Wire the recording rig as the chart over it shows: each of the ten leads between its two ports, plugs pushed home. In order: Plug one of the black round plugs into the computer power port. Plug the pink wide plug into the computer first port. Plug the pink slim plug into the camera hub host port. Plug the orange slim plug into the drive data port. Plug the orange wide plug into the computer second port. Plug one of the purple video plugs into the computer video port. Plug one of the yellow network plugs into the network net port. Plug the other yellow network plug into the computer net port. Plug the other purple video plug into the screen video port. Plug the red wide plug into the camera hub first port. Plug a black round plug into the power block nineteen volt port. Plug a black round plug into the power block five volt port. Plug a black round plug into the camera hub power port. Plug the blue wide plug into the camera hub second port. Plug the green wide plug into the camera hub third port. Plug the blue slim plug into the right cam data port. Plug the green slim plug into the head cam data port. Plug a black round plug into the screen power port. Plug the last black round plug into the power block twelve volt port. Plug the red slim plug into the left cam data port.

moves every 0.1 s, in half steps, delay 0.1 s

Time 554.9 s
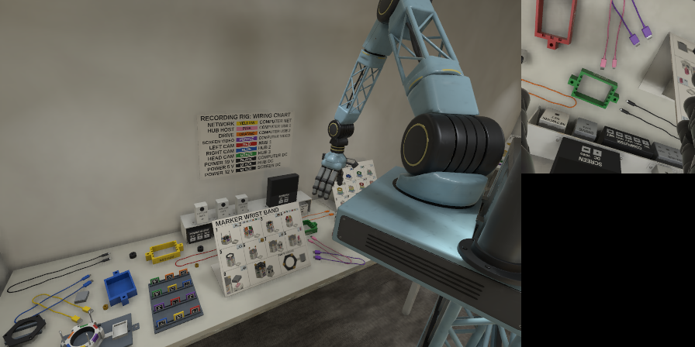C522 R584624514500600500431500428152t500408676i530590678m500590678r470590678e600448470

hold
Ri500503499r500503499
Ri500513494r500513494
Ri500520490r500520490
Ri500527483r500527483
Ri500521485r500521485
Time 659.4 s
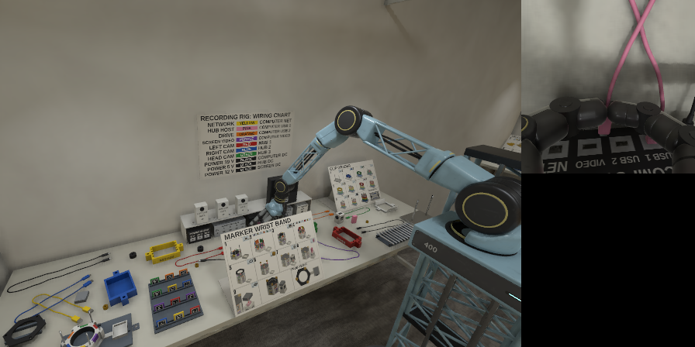C522 R519701545480598508412486455000t500487658i530609669m500509661r470611668e590543497

R500462498
R500472500
R500488500
hold
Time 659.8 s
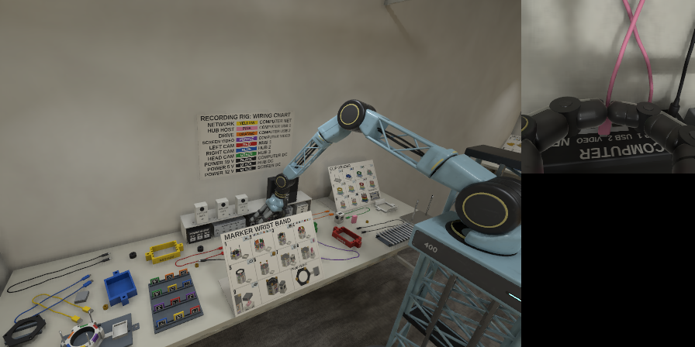C522 R520695544480598508412486455000t500487658i530610668m500509661r470610669e592537496

hold
R500492498
R499456496t500504497i500499501m500493496
R493418492t500505497i500494504m500492496r500503498
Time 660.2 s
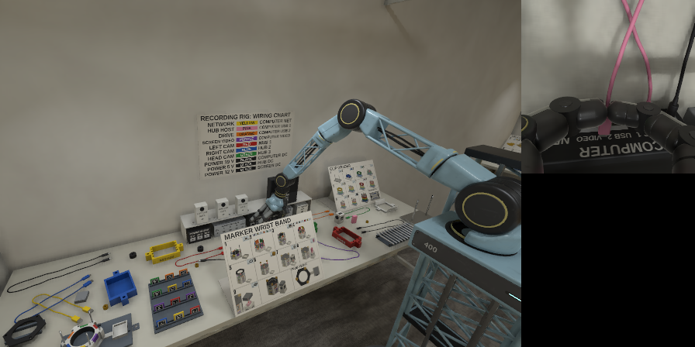C522 R520694544480598508412486455000t500487658i530610668m500509661r470610669e592537496

R479408485498498498500i500492505m500491495r500501499
R462426476499496496500r500499500
R441454469499496494500t500506496i500495503m500490494
R427472460497496493500t500507496i500496502m500488493r500501499
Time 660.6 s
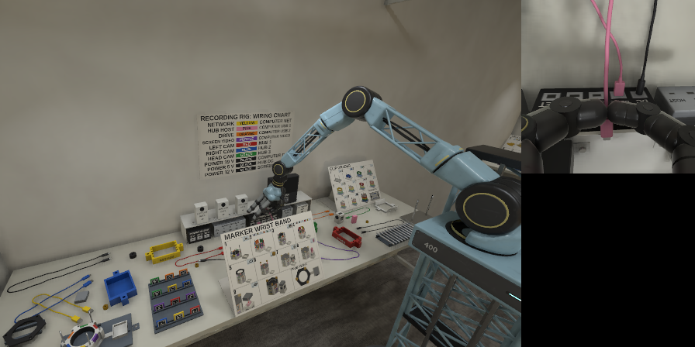C522 R514677541482598507412487453000t500487658i530603673m500509661r470606672e592525490

R416488451497496493500
R411502448499494494500i500497501
R420522452499494494500i500497501r500505497
R434538463501496496500
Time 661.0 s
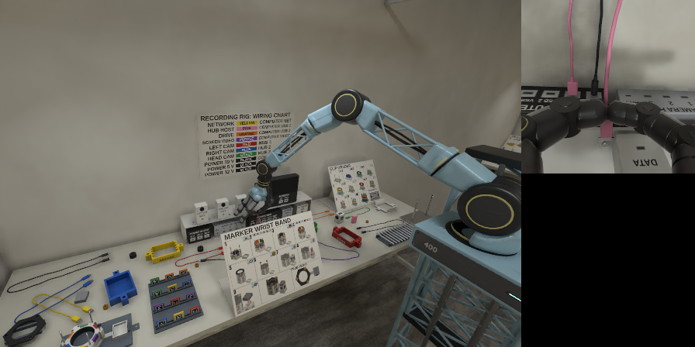C522 R496675530486599505414491450000t500487658i530598675m500509661r470603673e580527483

R458558479501498496500t500507496i500497501
R474572488m500488493
R487578495t500508495m500487492
R492574500t500509495m500486492
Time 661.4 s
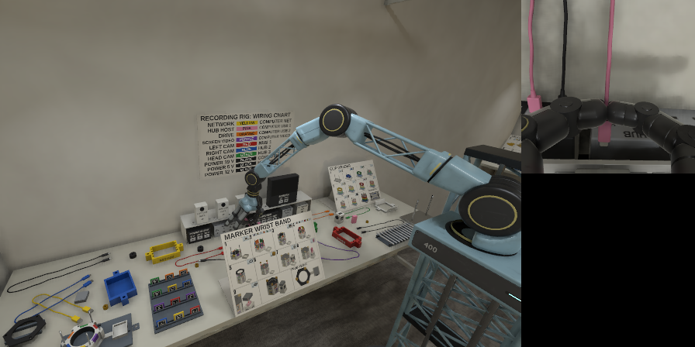C522 R488686526489599505414493449000t500488658i530595676m500507660r470608671e570540479

R494560507t500510494m500485490
R496544509
R498522508
Rm500484490
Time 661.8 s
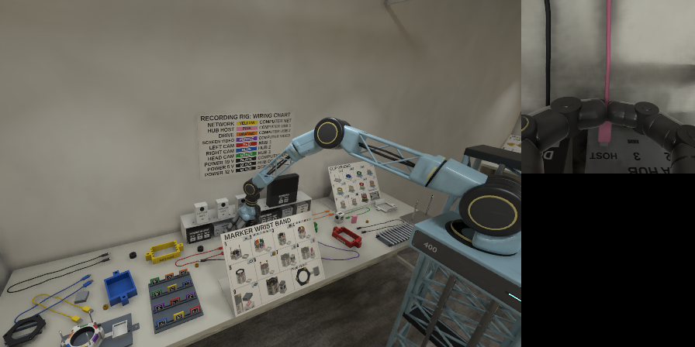C522 R486700527489599505414493449000t500488658i530595676m500507660r470608670e567552480

hold
hold
R503506497492496490500
R504512493485494483500
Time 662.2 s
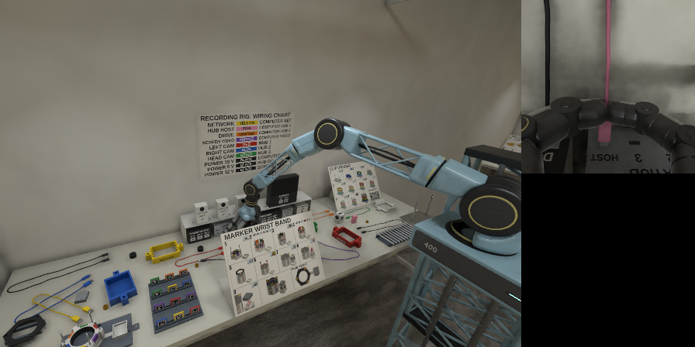C522 R486701527489599505414493449000t500488658i530595676m500507661r470608670e567553481

R501512496488496487500
R500504498
hold
hold
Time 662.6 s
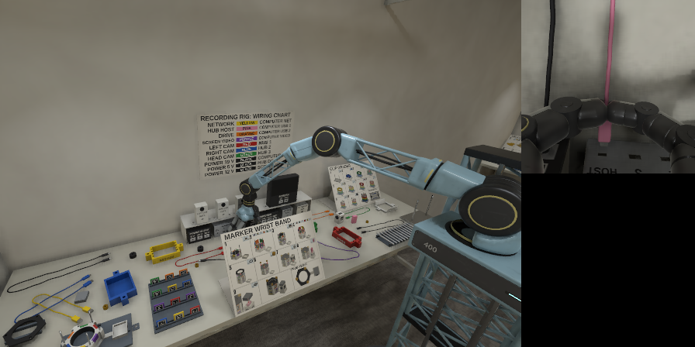C522 R487702527497600498415496447000t500488658i530595676m500507661r470608670e566560481

hold
R500500500
R499500504
R497502505
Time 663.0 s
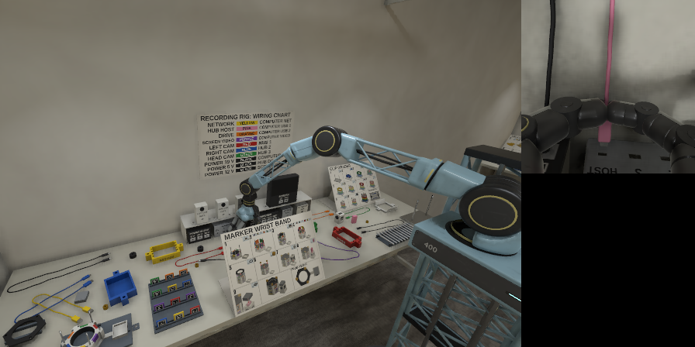C522 R487702527497600498415496447000t500488658i530595676m500507661r470608670e566560481

R496502507
R494500509
R496498509
R496500507
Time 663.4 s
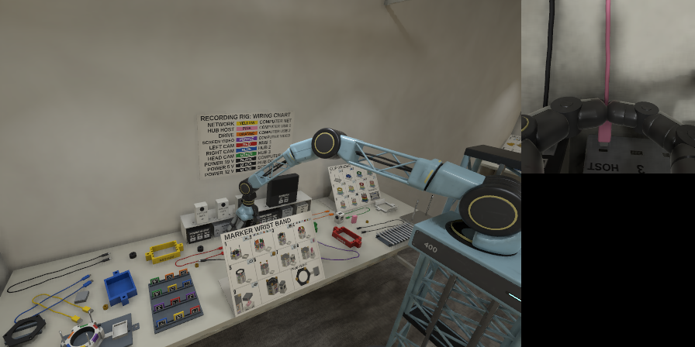C522 R486703528497600498415496447000t500488658i530595676m500507661r470608670e566562482

R497500505
hold
hold
hold
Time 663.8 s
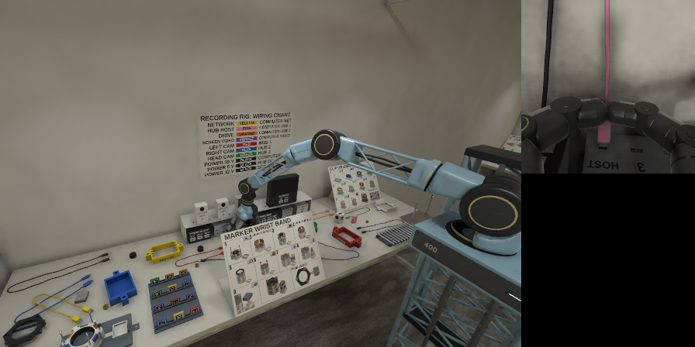C522 R485703529497600498415496447000t500488658i530595676m500507661r470608670e566564482

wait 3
R500498502
R502498498
R503498495
R503498497
R500496502
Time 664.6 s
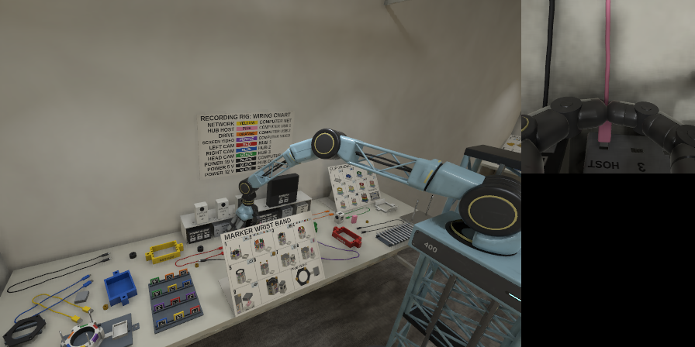C522 R486703529497600498415496447000t500488658i530595676m500507661r470608670e566563482

R499496506
R499498504
hold
R498498502
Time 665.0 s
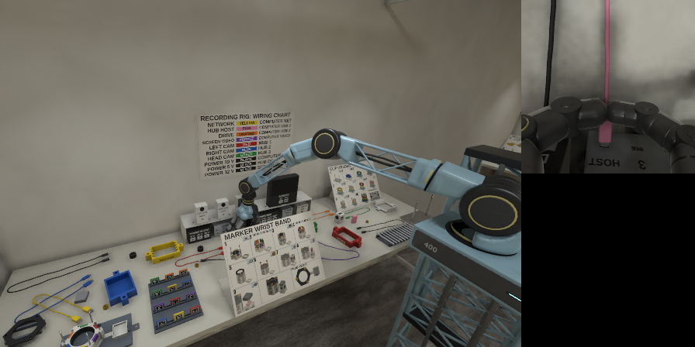C522 R486702529497600498415496447000t500488658i530595676m500507661r470608670e566563482

hold
hold
R500500502
hold
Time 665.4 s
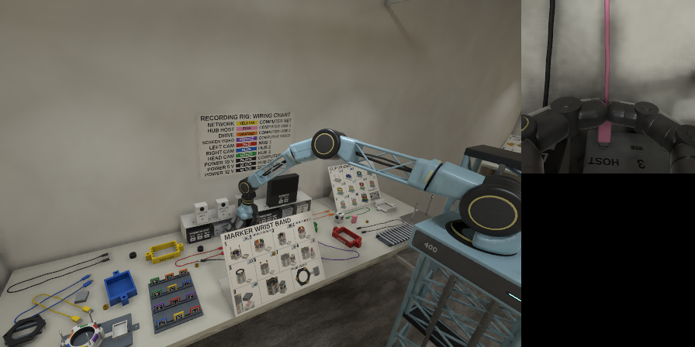C522 R485702529497600498415496447000t500488658i530595676m500507661r470608670e566563482

hold
hold
R497496503502498500500t500513492m500481487
R495492505505496503500m500480486
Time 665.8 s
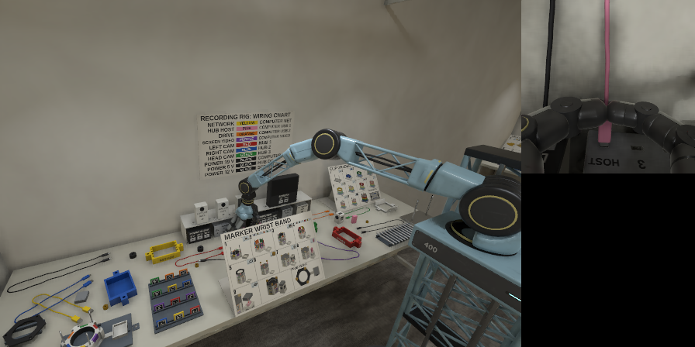C522 R486702529497600498415496447000t500488658i530595676m500507661r470608670e566563482

R492490507507496506500m500479486
R492488507509496506500t500514491
R492488509
R492488510503498503500
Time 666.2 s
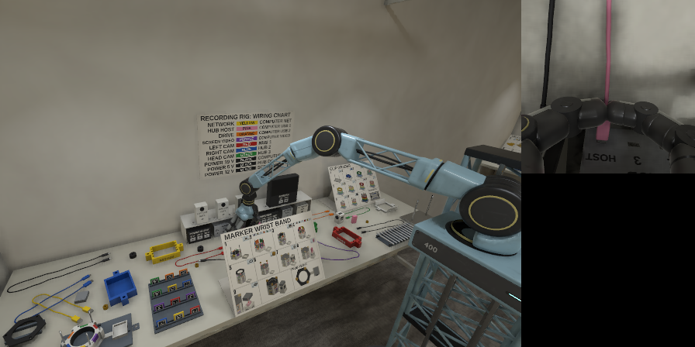C522 R485701529494600502417496444000t500488659i530595676m500507661r470608670e566560481

hold
R493492513
hold
hold
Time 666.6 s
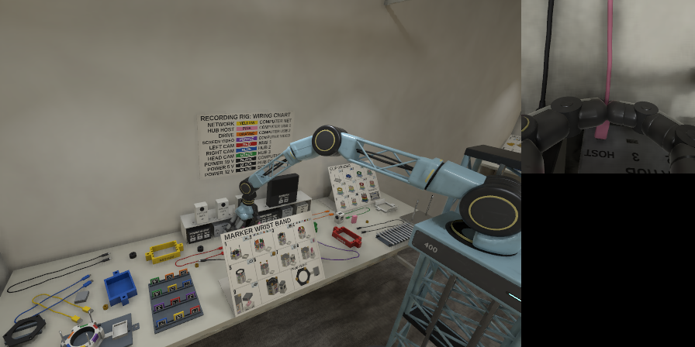C522 R484701530494600503417496444000t500488659i530595676m500507661r470608670e566559481

R494492509
R494492511
hold
R493492513
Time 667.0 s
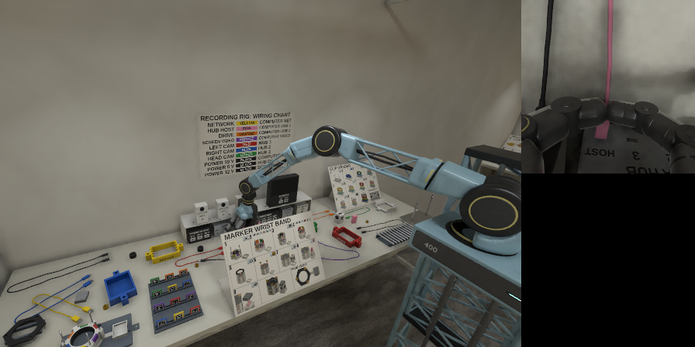C522 R484701530494600502417496444000t500488659i530595676m500507661r470608670e566560481

hold
hold
R494492509
R497494503m500479485
R498494502t500510492i500508496m500486489r500504497
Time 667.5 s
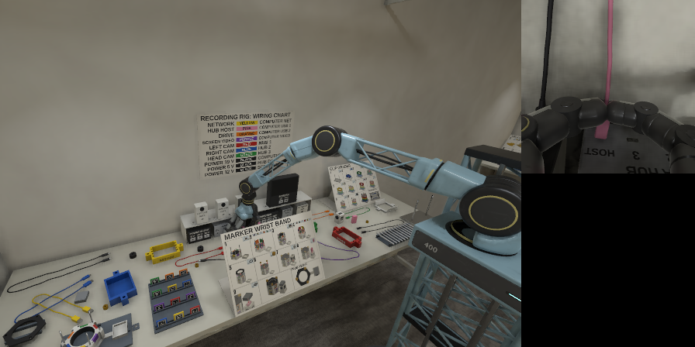C522 R484701530494600502417496444000t500488659i530595676m500507661r470608670e566560481

R500494500t500500497i500520489m500499496r500510493
R500494498t500494499i500522487m500509499
Rt500493499i500519487m500511500r500515487
R503492497t500492500i500513490m500511501r500512490
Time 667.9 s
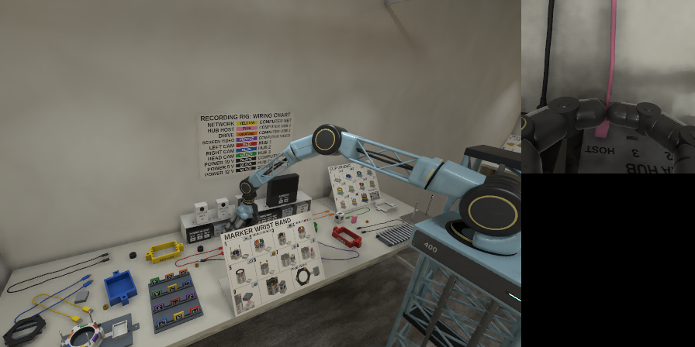C522 R484700530493600503417496444003t500485658i530615665m500511659r470614666e566558481

R503484495t500496500m500505500
R504468493t500499500m500501500r500505496
R512456490500504500500t500499500m500501500r500502498
R545446489498520500500t500496500m500504500
